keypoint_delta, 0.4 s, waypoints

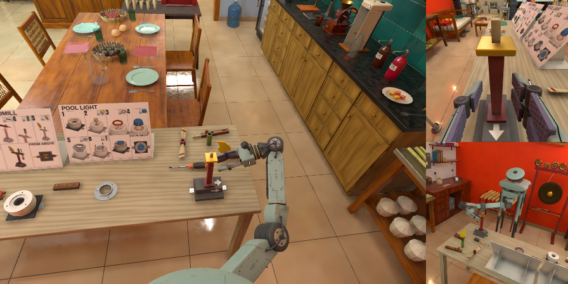R 88 818 636, -92 37 -14, -14 0 99, 44. Base. Camera 1020, 5 73 68, 100 -7 0

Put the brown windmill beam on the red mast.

R510496500500501500500501500 B500500500
